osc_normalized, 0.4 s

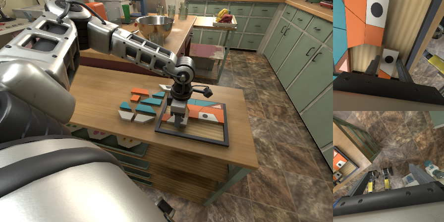R 479 -237 314, 0 0 -100, 0 -100 0, 110. L 396 225 38, 0 0 -100, -91 -42 0, 47. Base. Head 39 46. Camera 103 50 433, 54 44 -72, 63 -78 0

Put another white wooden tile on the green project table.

[0.000, 0.000, 0.000, 0.000, 0.000, 0.000, -1.00, 0.000, 0.002, 0.009, 0.000, 0.000, 0.000, 0.50, 0.000, 0.000, 0.000, 0.000, 0.000]
